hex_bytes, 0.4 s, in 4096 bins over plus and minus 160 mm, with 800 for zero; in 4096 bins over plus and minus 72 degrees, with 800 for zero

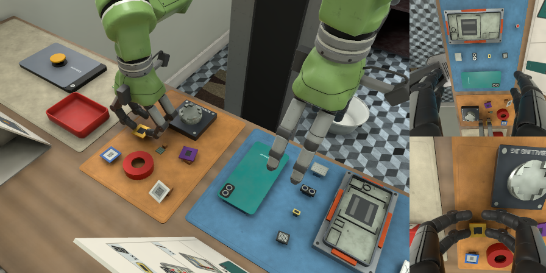R -117 489 477, 0 100 0, 88 0 -48, 13, tips 18 -16 129, 18 13 128, -18 20 131, -18 -20 131. L 158 354 326, 0 100 0, -60 0 -80, 126, tips 18 74 147, 18 -74 147, -18 -74 147, -18 74 147. Camera 497, 1 74 68, 100 -1 0

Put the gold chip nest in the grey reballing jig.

8017FE78F800800800DAA8007E981980083182280080F81C8007F181B800800800800800800000800800800800800800800800800800800800
